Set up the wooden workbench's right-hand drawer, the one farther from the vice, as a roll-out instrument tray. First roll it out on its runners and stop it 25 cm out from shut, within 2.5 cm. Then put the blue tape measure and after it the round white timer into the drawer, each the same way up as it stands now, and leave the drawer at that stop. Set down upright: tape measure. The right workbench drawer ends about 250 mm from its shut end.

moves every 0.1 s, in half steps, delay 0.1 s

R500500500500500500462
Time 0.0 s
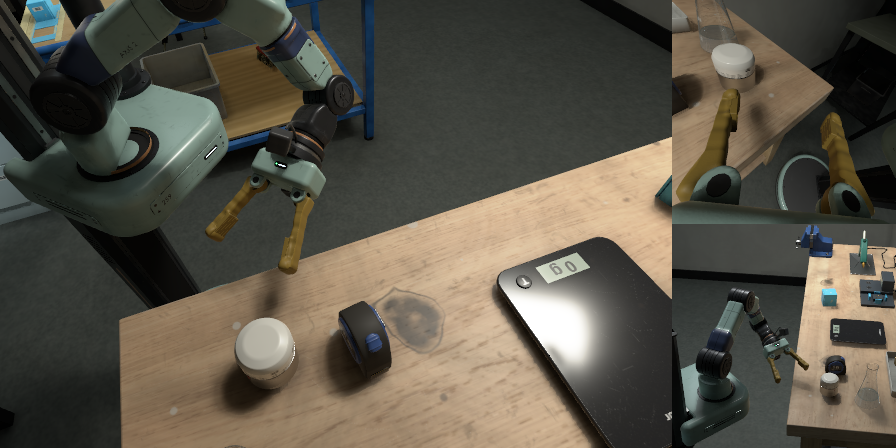C551 R463603322455538420414505551100e458540367

R504500502500496504500
R507500507497490510500
R513498513494484515500
R516498522494478521500
R519498526491474523500
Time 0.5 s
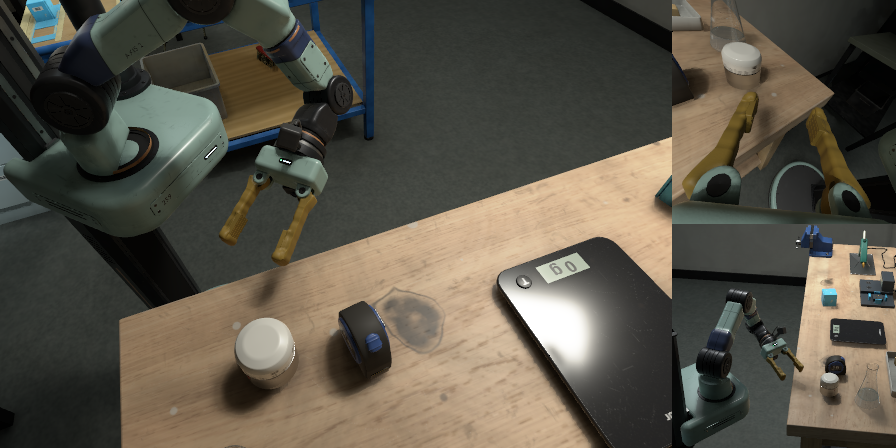C551 R465602324459532415410498543062e459542370

R523498529489472525500
R523498529489474525500
R523498527489474525500
R524500525489474525500
R524502525489472525500
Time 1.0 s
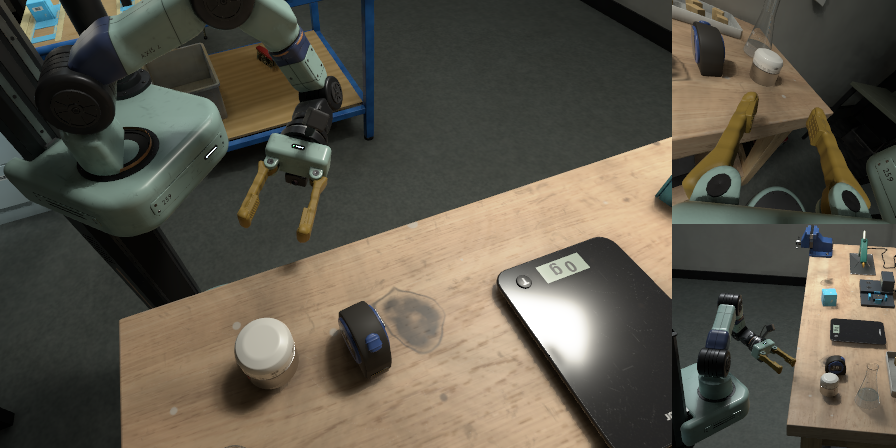C551 R471602332476516404404480521062e460548379

R524502523489474525500
R526504519489474527500
R526506517489474527500
R526508517489474527500
R526512517489474527500
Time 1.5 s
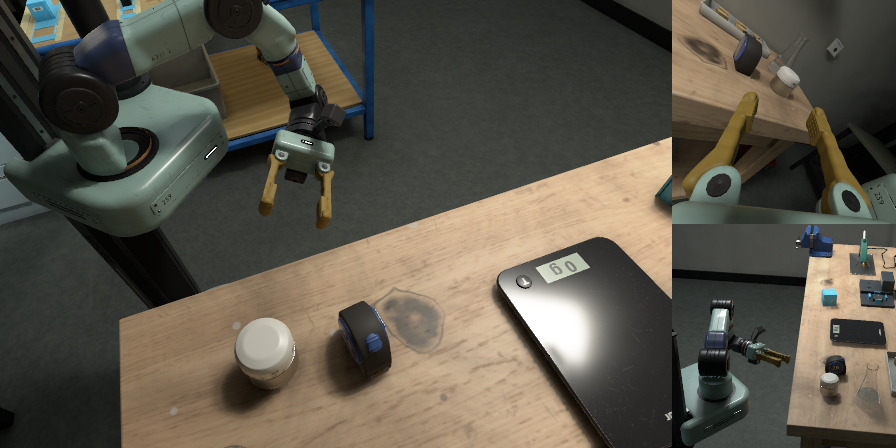C551 R477603337498502400409458501062e459555387

R526514517489476527500
R527518515489476527500
R527520513489476527500
R527522511487476527500
R529524511487476527500
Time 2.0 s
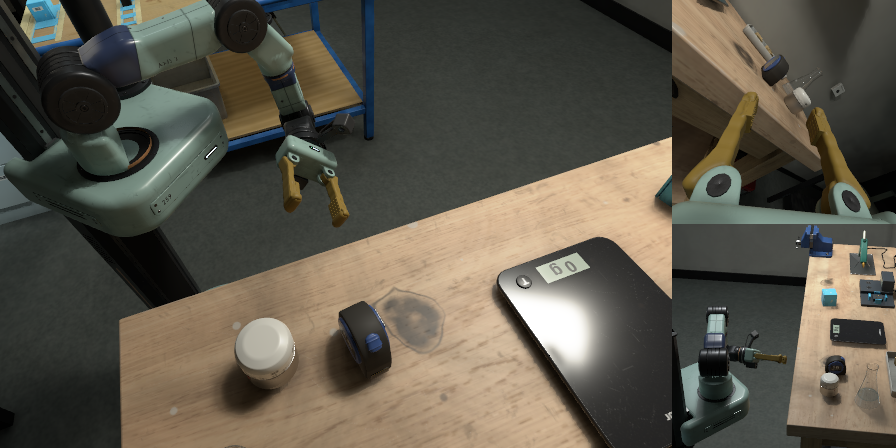C551 R484607342521493402424436489062e459562391

R529526509487476527500
R529528507487474527500
R531530507487476529500
R532532505485476529500
R532532503485476527500
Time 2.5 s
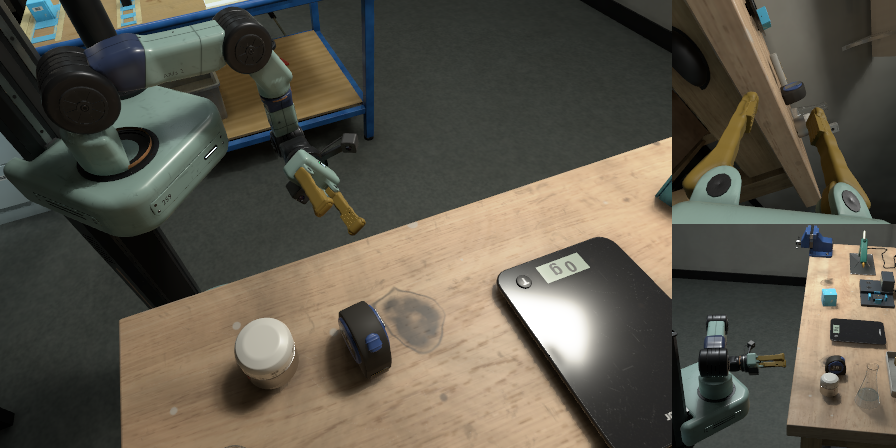C551 R493615344543488411446417484062e459571392

R532534501487476529500
R530534501487478529500
R530534501487478529500
R530534501487478529500
R528534501485478529500
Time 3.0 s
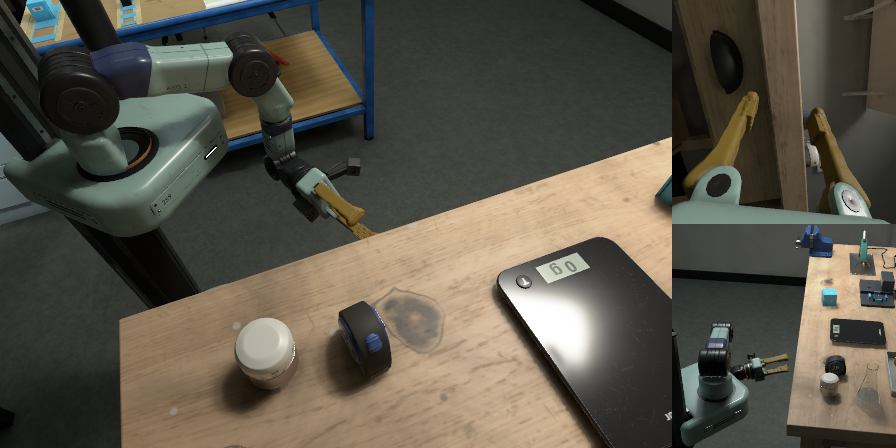C551 R501624345563490423472405488062e460578389

R526534501485478529500
R524534501487478529500
R520532500489482525500
R514526501490486519500
R508516501495490512500
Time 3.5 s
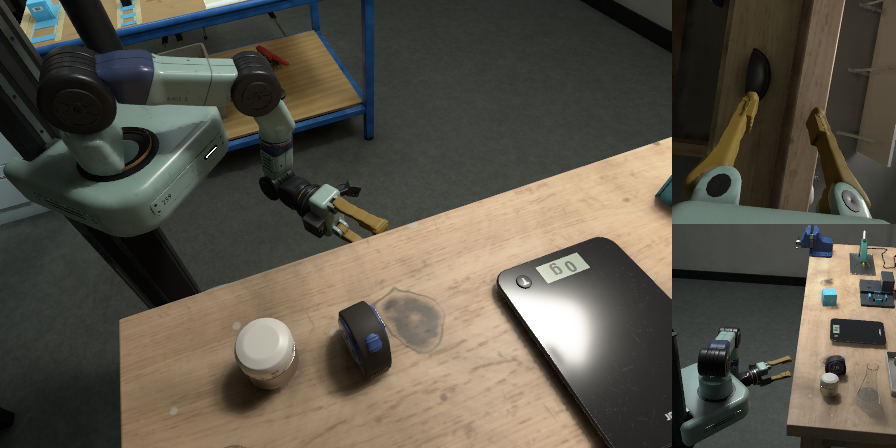C551 R507632345577498437496400498062e461582383

R504508500
hold
R500500500500500500500
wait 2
R500512500e500510500
R500528500e500528500
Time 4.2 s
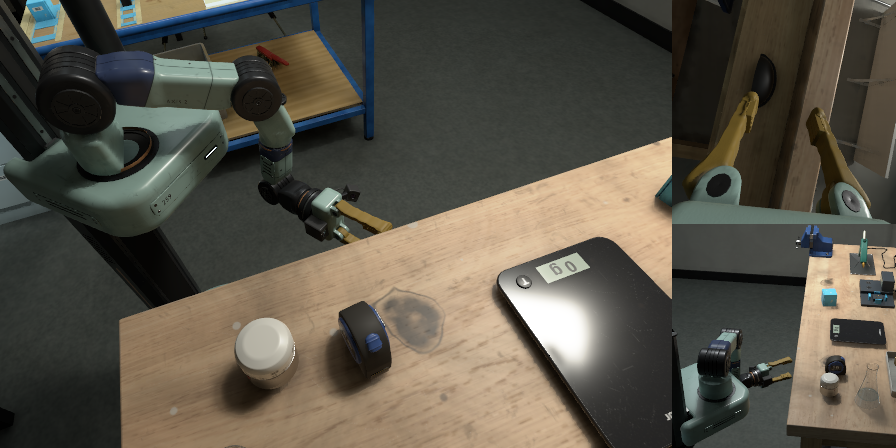C551 R508635345579500439500400500062e462584381

R500538500e500538500
R500536500e502536500
R500526498
hold
hold
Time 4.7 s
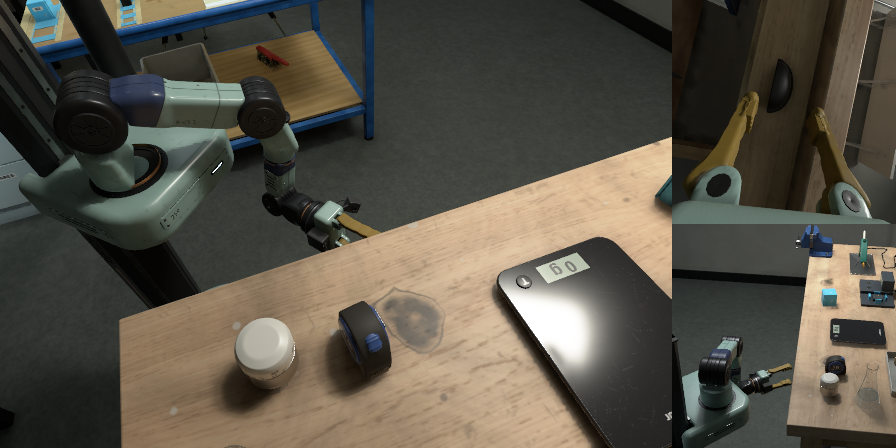C551 R508642345579500439500400500062e462591381

hold
hold
R519502488
R539502474
R548502465
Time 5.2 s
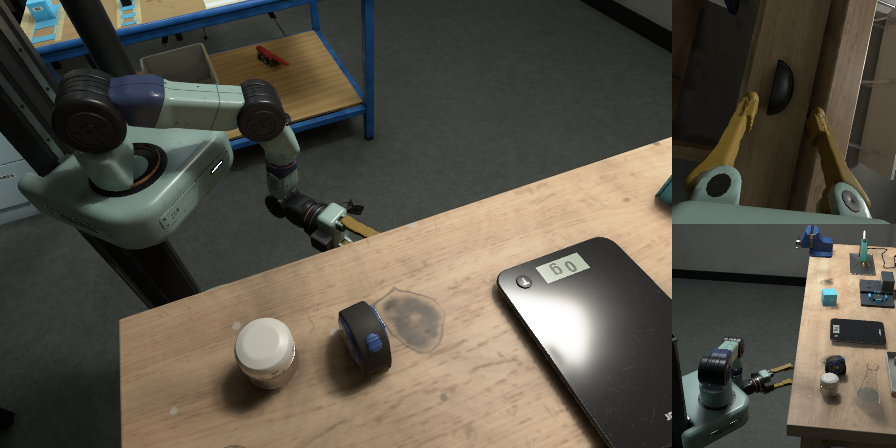C551 R512643342579500439500400500062e463592378

R548502465
R542502468
R535502474
R531502477
R526500481
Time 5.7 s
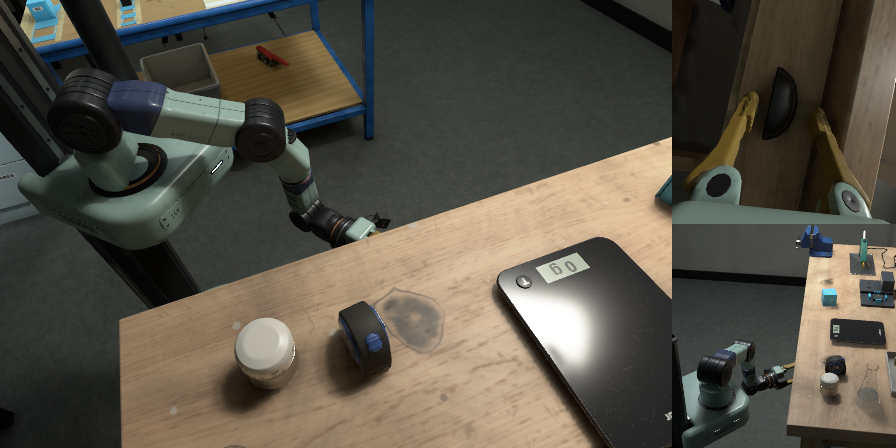C551 R522643335579499439499400500062e463594370

R515500488
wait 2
R500500500500500500460
R500500500500500500460
R500500500500500500460
hold
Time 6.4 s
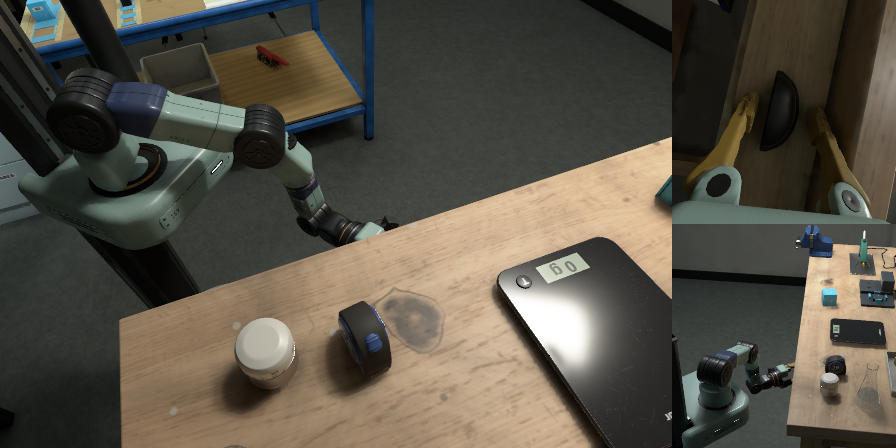C551 R525643333579500439500400500062e463594368

hold
R498500500500500500460
R498500500500500500471
hold
hold
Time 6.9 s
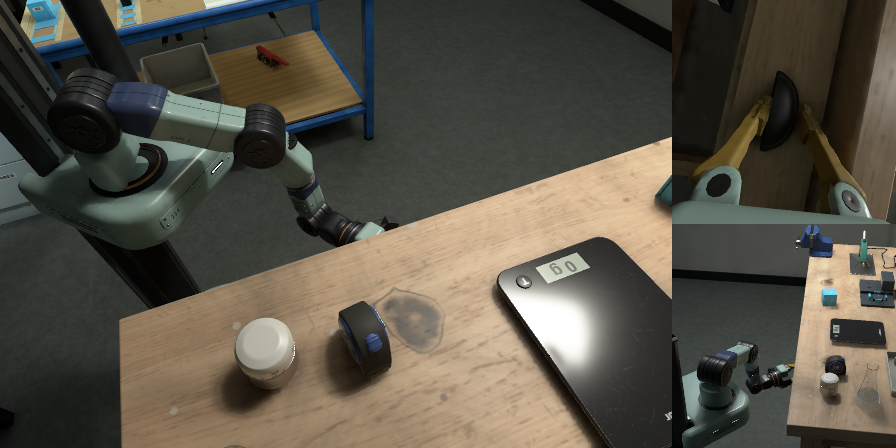C551 R525643333579500439500400500028e463594368

R497500508
R494500515500498500500
R489500527500496500500
R486500537500494500500
R481500550500492500500
R480500558500490500500
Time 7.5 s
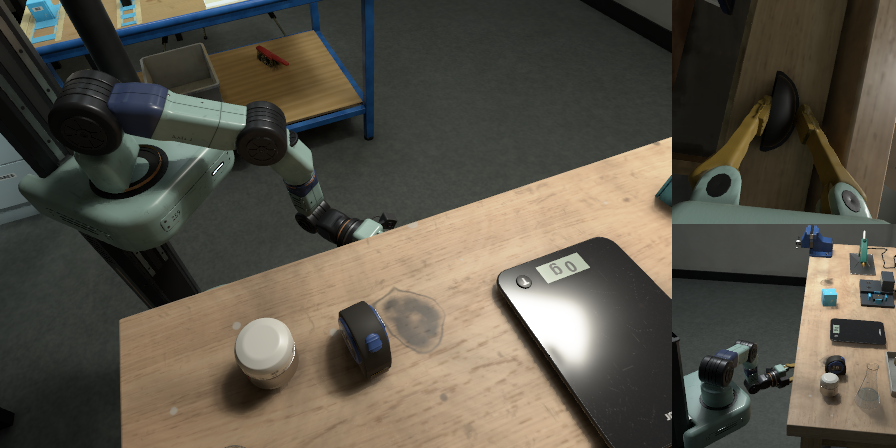C551 R524643336580500440500400500028e463594370

R480500558500490500500
R480500552500490500500
R481500550500490500500
R480500552498490502500
R478500556498492502500
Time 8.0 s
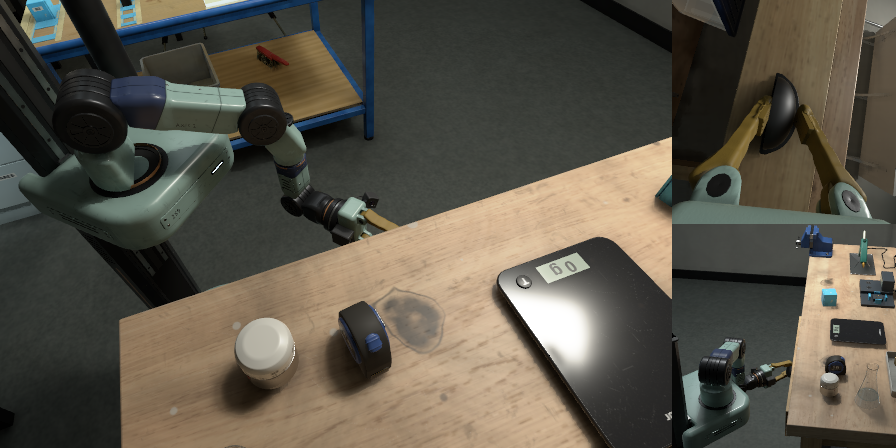C551 R519643351585500447499400499028e462593380

R478500556500492500500
R478500556500490500500
R478500554500490500500
R478500554500488502500
R478500556500486502500
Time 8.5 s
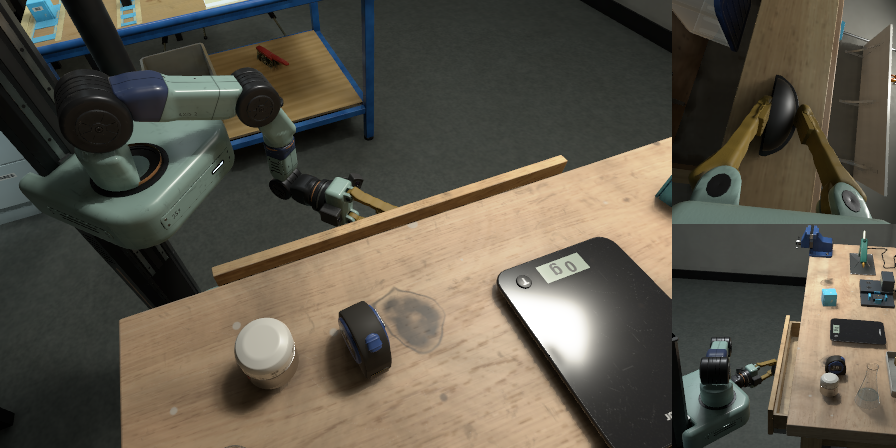C551 R514643365587500451499400500028e457592391

R478500556498486500500
R478500558498486500500
R478500556500486502500
R478500556500484502500
R478500552500484500500
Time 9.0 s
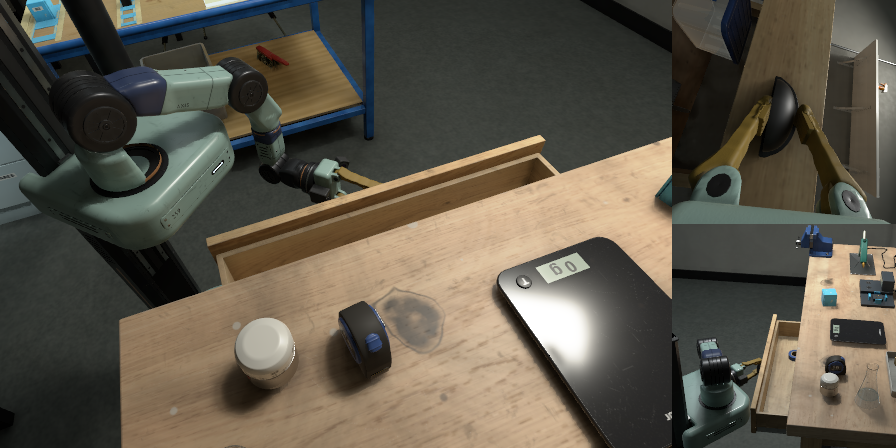C551 R509643381590500457500400500028e449592401

R481500548500486500500
R483500542498486500500
R484500537
R487500529498488502500
R490500521
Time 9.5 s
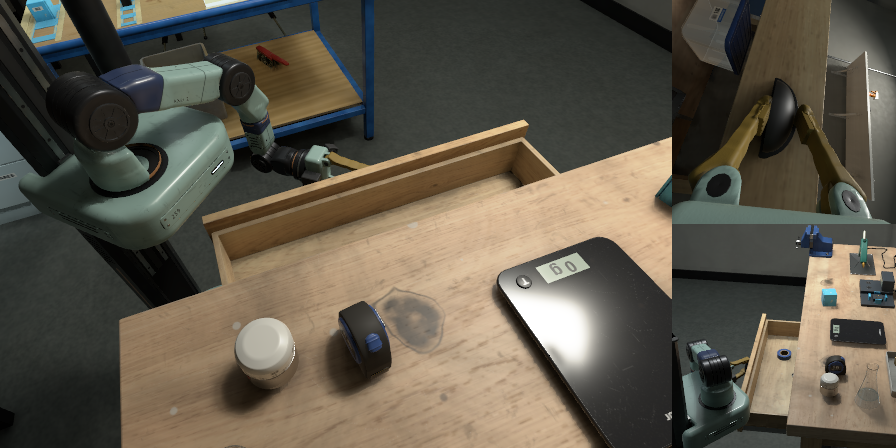C551 R505643391593500462499400500028e444593406

R493500513
hold
hold
R495500506500492500526
hold
hold
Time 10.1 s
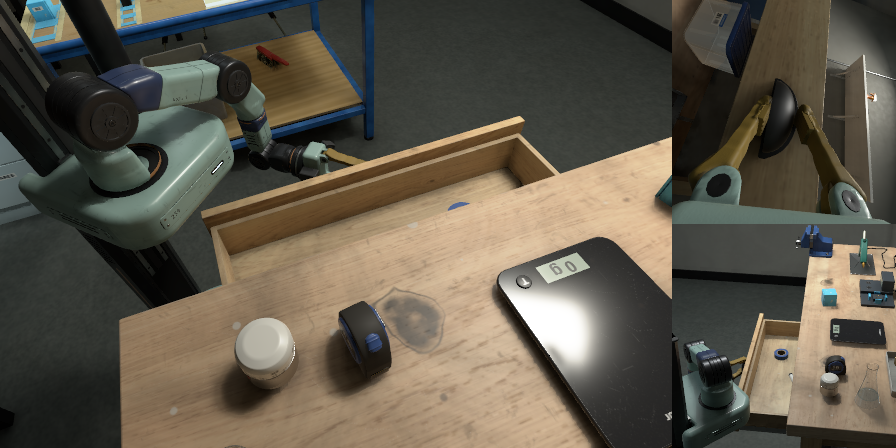C551 R505643393593500463500400500028e443593406

hold
hold
hold
R498500502
R479500510
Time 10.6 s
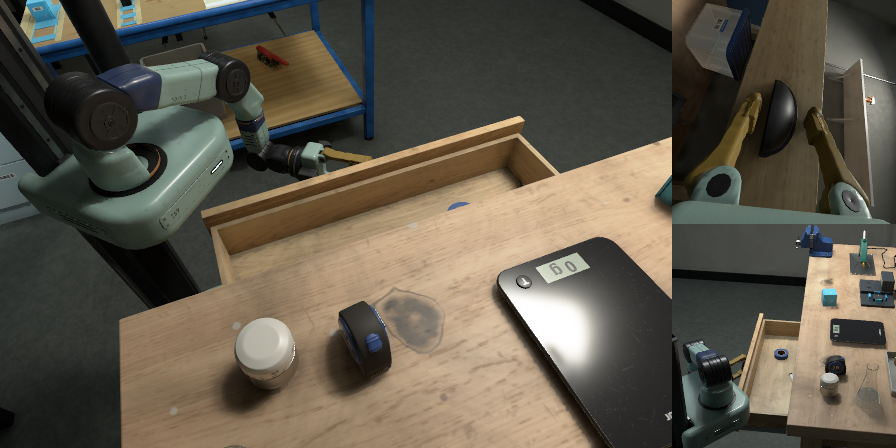C551 R504643393594500466500400500055e443593406

R459498522500500500513
R451492529502502500500
R453484529506508499500
R472470519516518498500
R493458509524526499500
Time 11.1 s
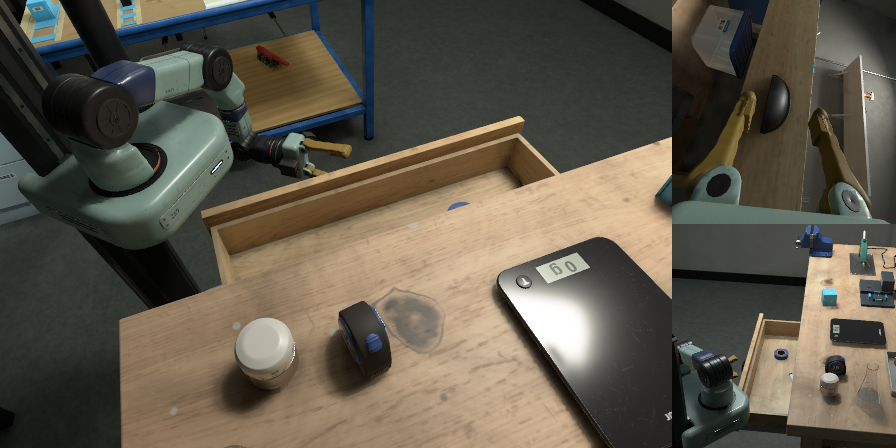C551 R494641399593501463499400496068e435591412

R504450500526528499500
R506448497526528499500
R507448493526530499500
R505450487526530499500
R508450481524530501500
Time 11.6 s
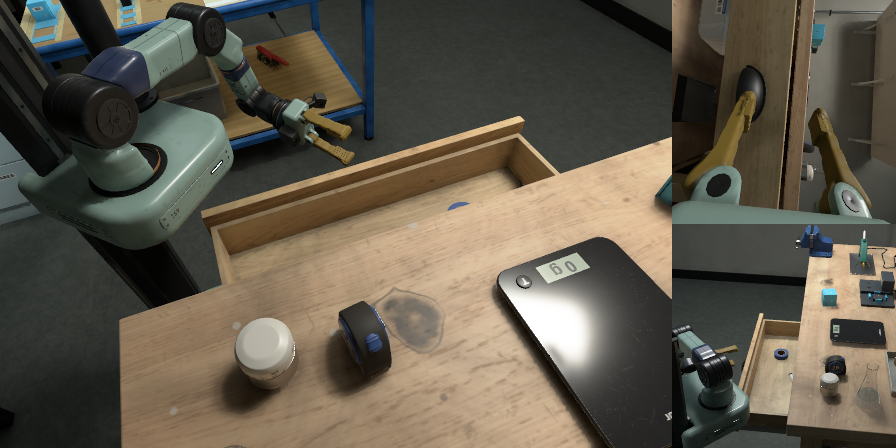C551 R495627399580513442495404473068e436576413

R509450475524530501500
R510452467524530501500
R510454459522532500500
R511458451522532500500
R512460445522532500500
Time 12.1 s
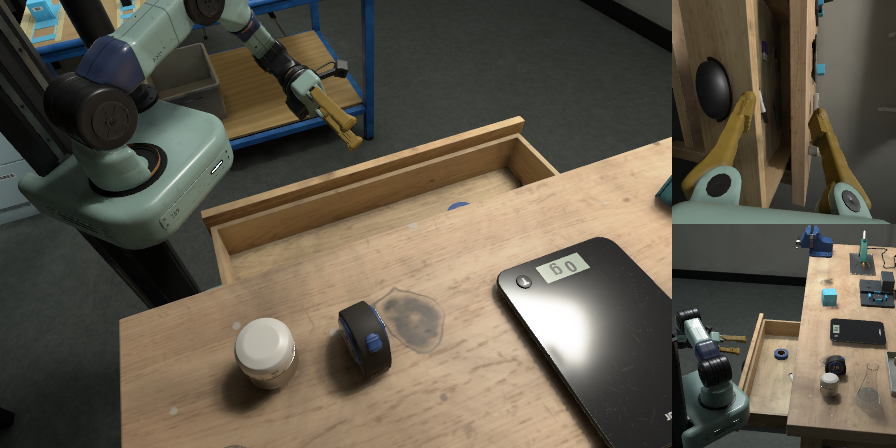C551 R497615390561529426487412454068e441561408

R513464439520532500500
R511468435520532500500
R511472433520532500500
R509474433522532500500
R507476432522532498500
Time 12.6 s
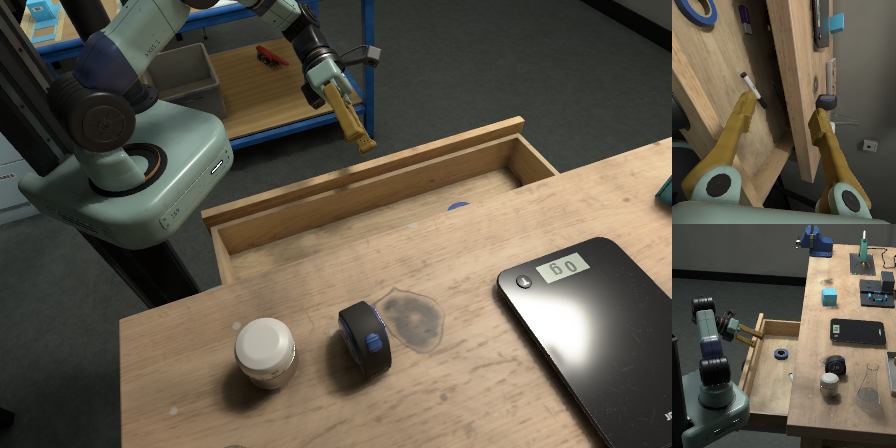C551 R501606374538546420472423443068e447549396

R507476432523530496500
R507476430524528497500
R506476428525528495500
R504476428525528493500
R500474428527528493500
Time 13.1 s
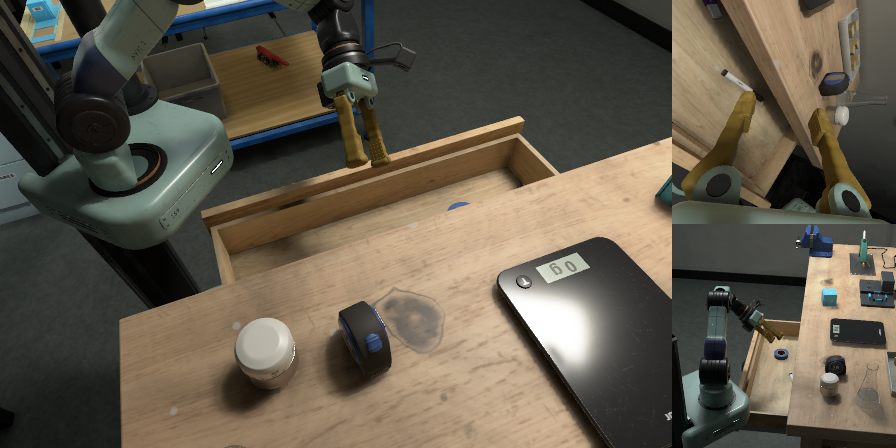C551 R503600355518564425454438436068e449542382

R498474425527526491500
R496476421525526491500
R493478419525526491500
R489480418527524489500
R484484420525524489500
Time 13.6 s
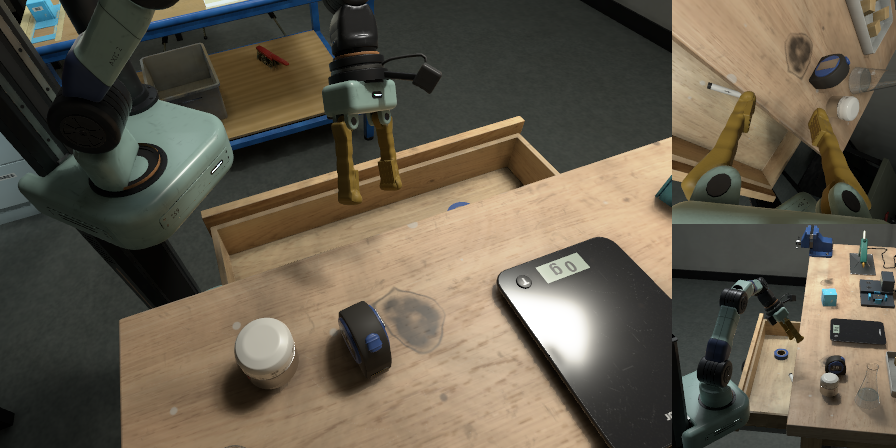C551 R502594335507580441434459437068e448536368

R482486420526524487500
R482486424526524485500
R482486426524524484500
R484486428522524482500
R485488434520522480500
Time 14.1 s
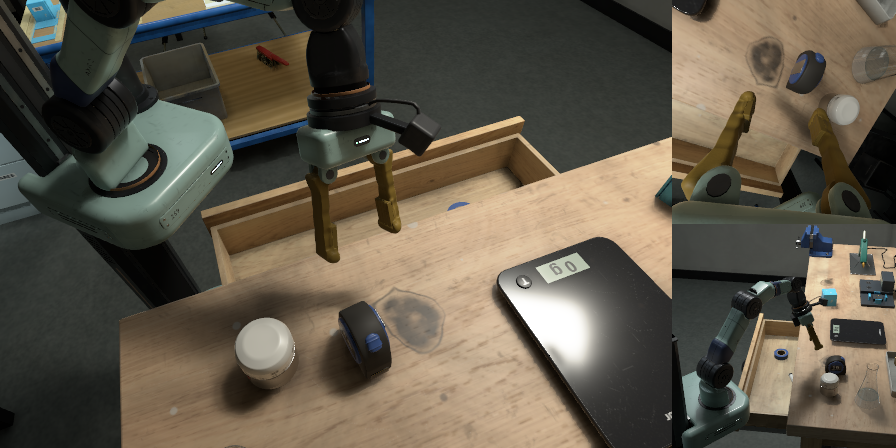C551 R497590314508592461417484446068e444534355

R488490446514516481500
R492492461507512487500
R496494479503506492500
R499498494500502498500
hold
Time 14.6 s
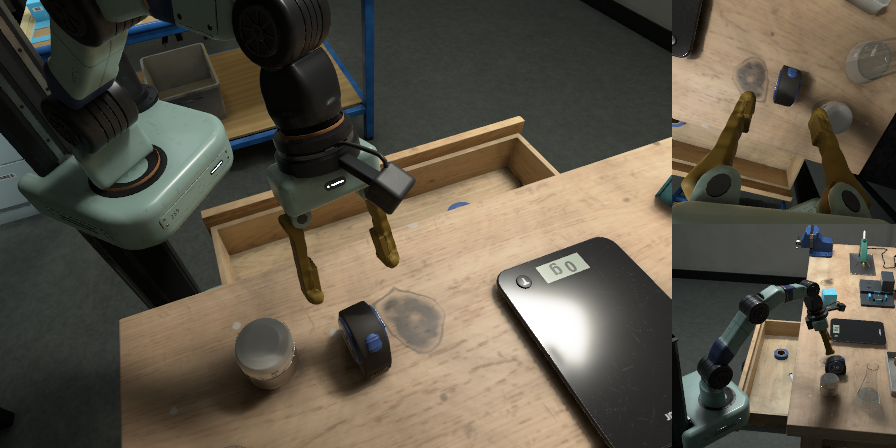C551 R495588304516594470411500455068e442535347

hold
hold
R501520492
R502540482500502500500
R503558474
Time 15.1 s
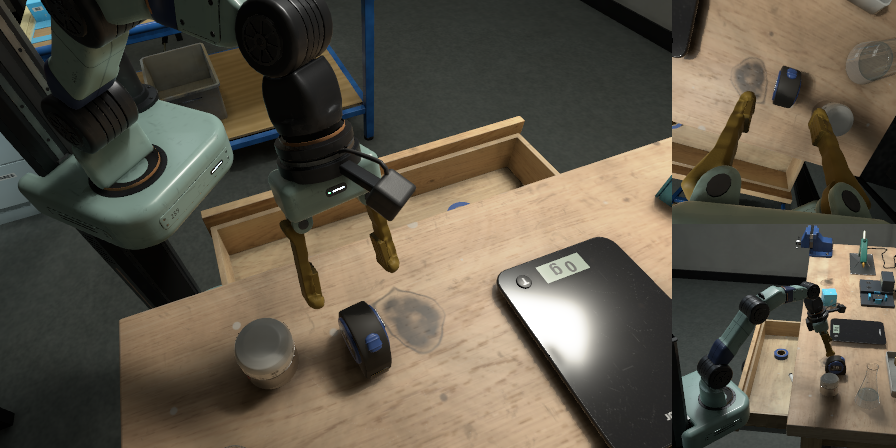C551 R495590303515594469411500455068e442535347

R505568470
R507564477
R508550483
R507538487
R505530490
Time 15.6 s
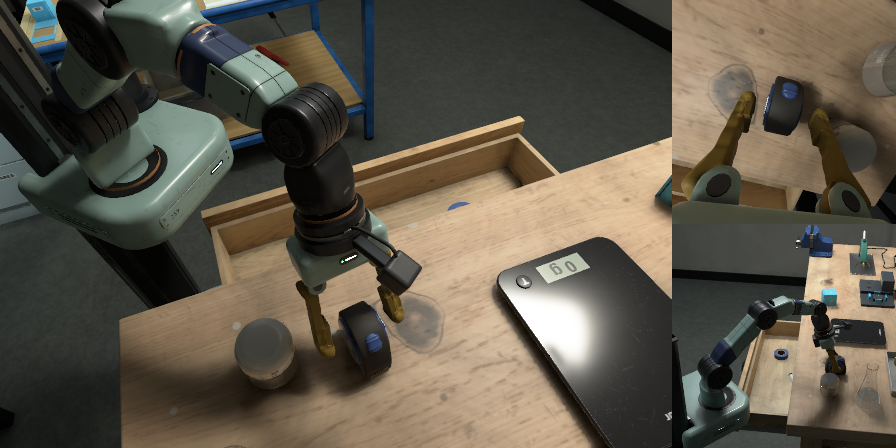C551 R497607296515594469410500456068e446541342

R503518494
hold
hold
R500498500500500500460
R500498500500500500460
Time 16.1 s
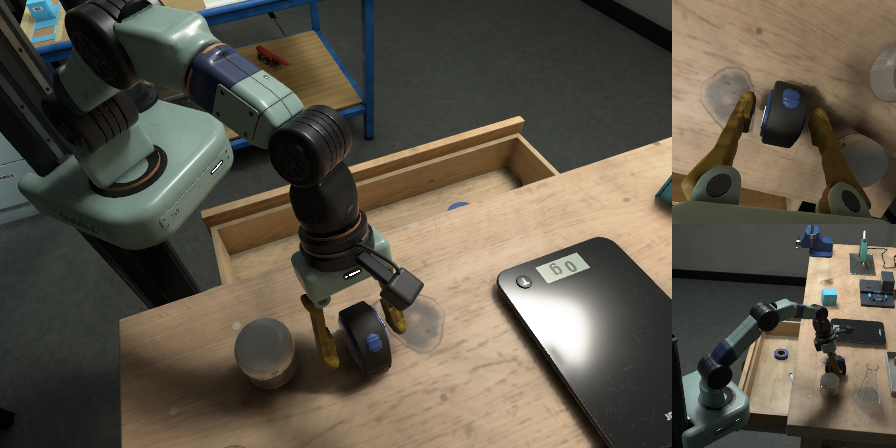C551 R497609296515594469410500456068e447542341

R500500500500500500460
R500500500500500500460
R500500500500500500460
R500500500500500500490
R500500500500500500490
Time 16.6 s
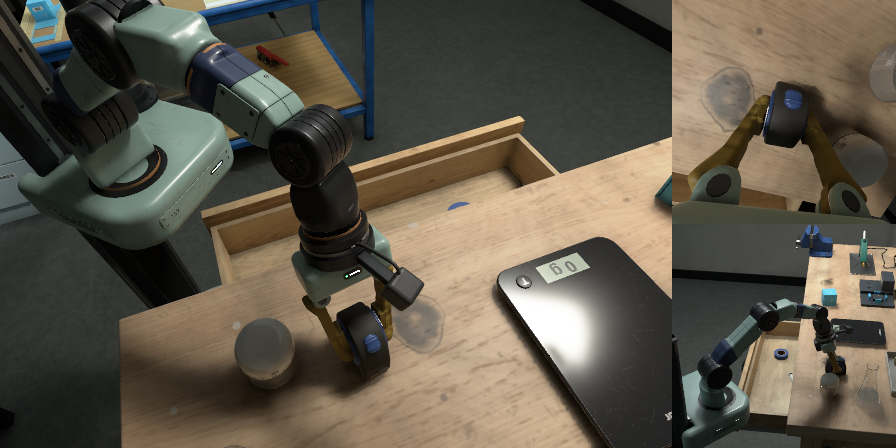C551 R497609296515594469410500456031e447542341

R500500500500500500490
R500496500
R500480500
R500458500
R498446502
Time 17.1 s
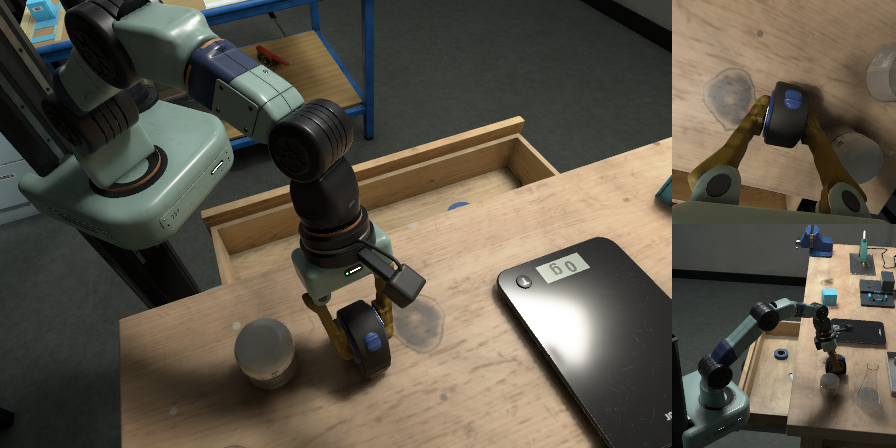C551 R498606296515594469410500456031e447542341

R498446502
R500464500
hold
hold
hold
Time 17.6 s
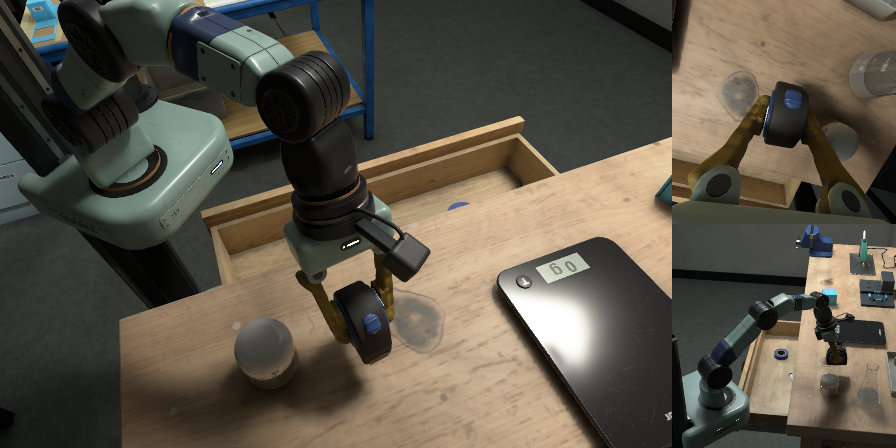C551 R497598296515594469410500456031e446541342

hold
R497498524
R496498552
R498496580
R496496598
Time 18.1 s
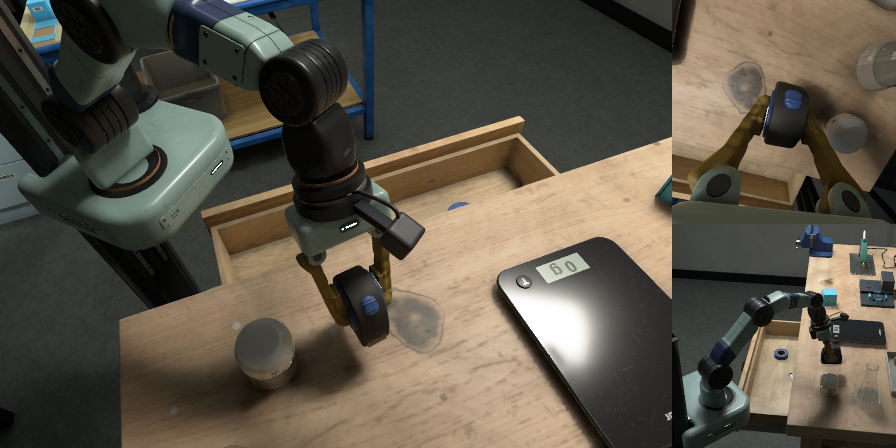C551 R497598303515594468410500456031e444538345

R495498608
R494500612
R496500612504500500500
R496500612
R496504612
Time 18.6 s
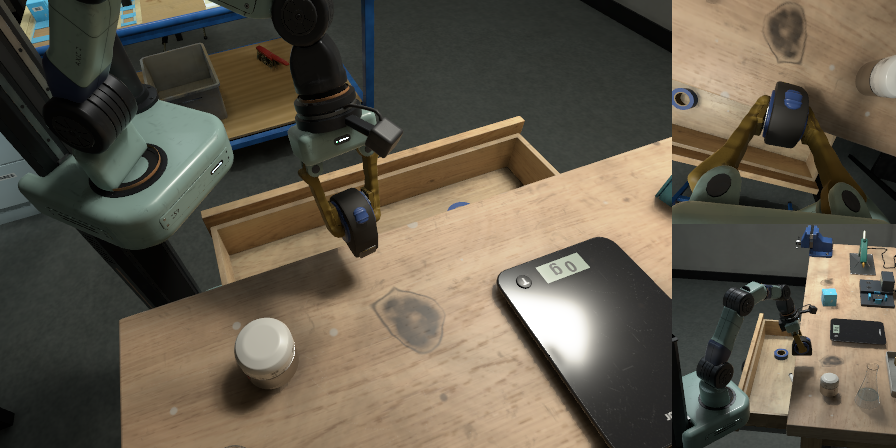C551 R496597334515594468410500456031e438529360

R495516608
R495546586
R498576560
R499598532
R499606512
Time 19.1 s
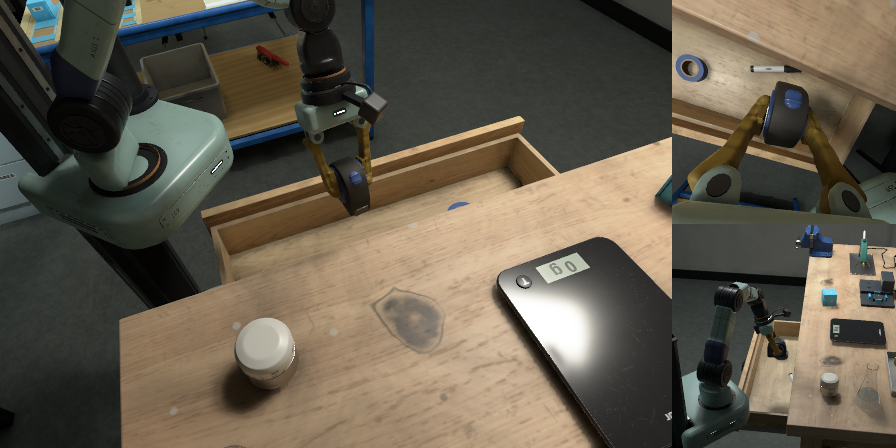C551 R495609353515594468410500456031e440530367

R498610502
R498608500
R498600500
R500588500
R498566500
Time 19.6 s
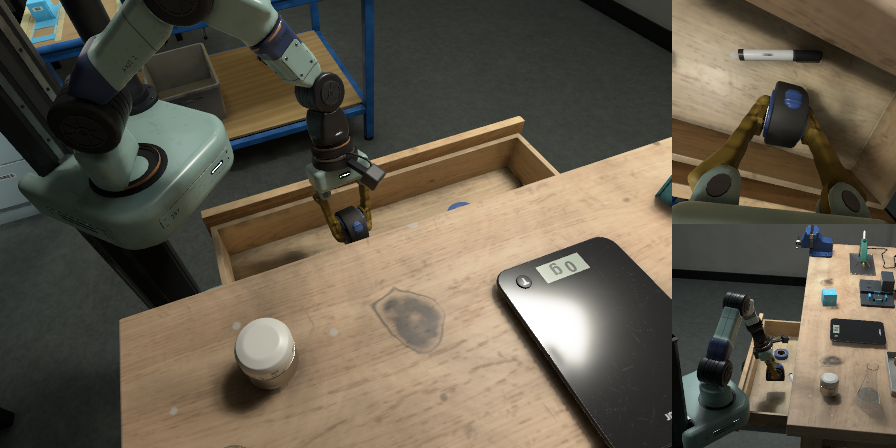C551 R495638354515594469410499456031e453541369

R498546500
R498534500
R498526500
R500514500
hold
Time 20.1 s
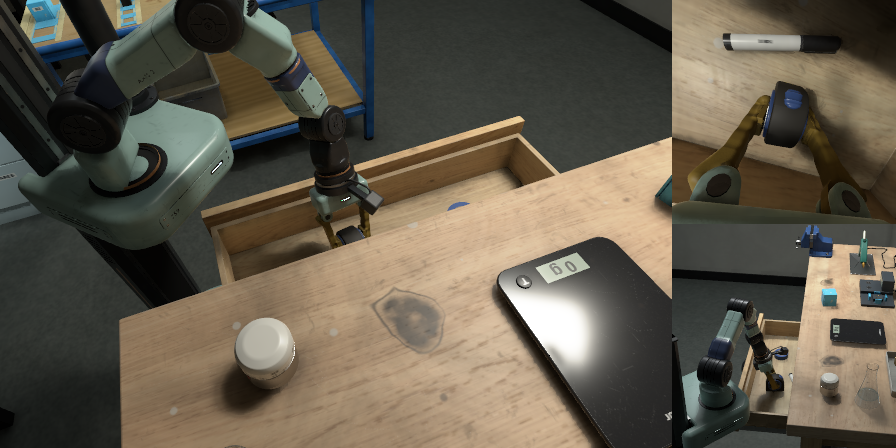C551 R495649354515594469410500456031e459550369

hold
R500502500500500500527
hold
hold
hold
hold
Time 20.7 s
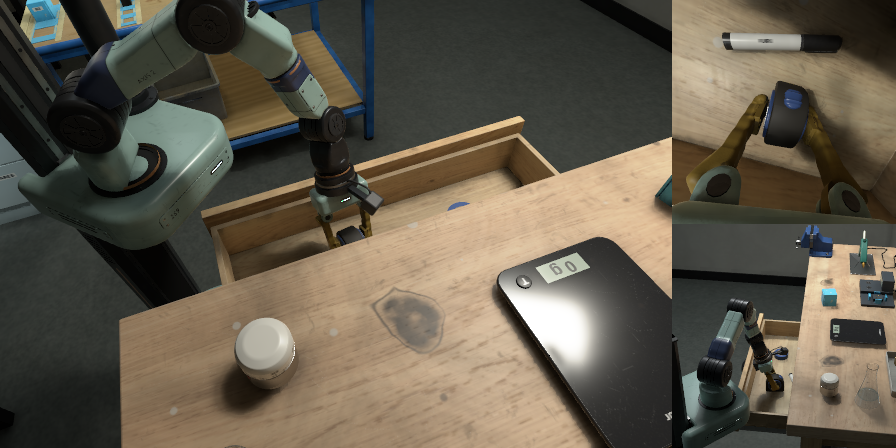C551 R495649354515594469410500456050e459550369

hold
R500496500
R500476500
R500452500500500500540
R500428498
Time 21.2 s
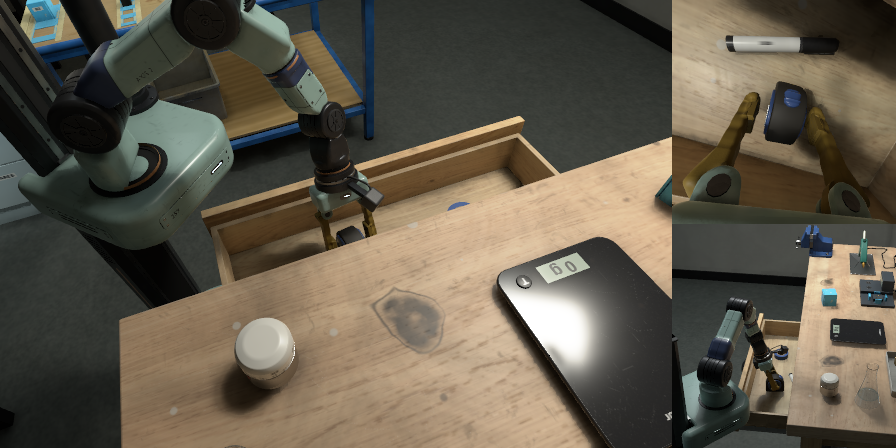C551 R495644354515594469410500456058e457547369

R497412494
R484406478502502504500
R470408461503502508500
R461412448503502508500
R458416441501502506500
